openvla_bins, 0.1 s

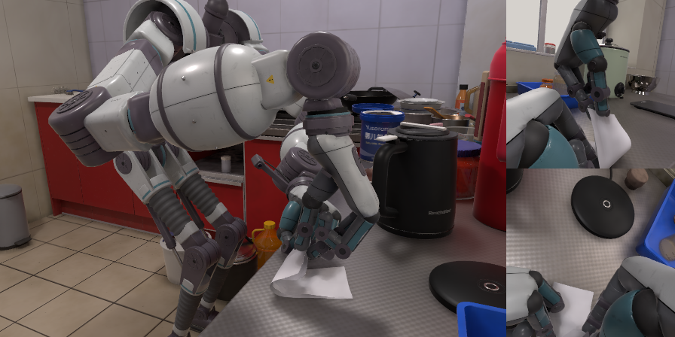R 84 111 573, -48 80 35, 79 57 -23, 0, tips 21 48 154, 25 67 156, 9 55 93. L 70 160 640, -34 83 -44, -59 17 79, 0, tips 29 -55 100, 26 -61 154, 8 -54 93. Camera 1141, -2 -96 -27

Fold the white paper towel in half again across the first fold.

131 127 130 129 122 131 0 128 129 128 128 128 128 128 128 128 128 128 128 128 128 128 0 128 128 128 128 128 128 128 128 128
